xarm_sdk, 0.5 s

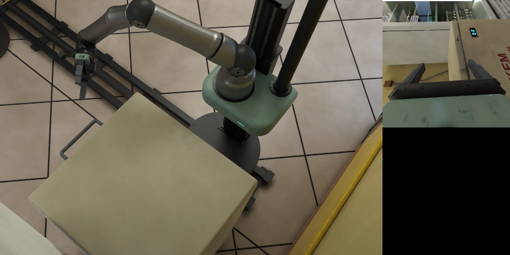R 456 -409 947, 79 61 -6, 0 -9 -100, 110. Camera 876 381 2284, -37 -25 -89, -62 78 4
arm.set_servo_cartesian([455.6, -409.0, 946.8, -93.2, -3.9, -51.8])
arm.set_gripper_position(850)

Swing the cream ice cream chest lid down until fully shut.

arm.set_servo_cartesian([453.7, -411.2, 950.3, -93.2, -3.9, -51.8])
